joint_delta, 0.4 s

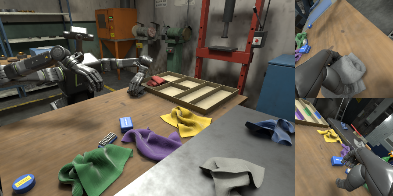R joints 138 51 -91 100 87 -61 30, 629 -173 967, 24 11 -97, 88 40 26, 45, tips 15 17 124, 21 77 125, 4 77 125, -13 78 122, -28 79 110. L joints 114 52 -80 98 117 -75 -41, 536 168 815, 0 2 -100, -5 100 2, 66, tips 15 -6 124, 21 -87 125, 4 -87 125, -13 -88 121, -28 -88 109. Torso joints 80. Base. Camera 1356 -553 1272, -64 65 -42, 72 70 -2

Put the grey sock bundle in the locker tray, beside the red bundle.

R500500500499500500500499t500501500i500500500m500500500r500500500l500500500 L495501501498505501497451t502463494i500519499m500511499r500508500l500506500 B500500500
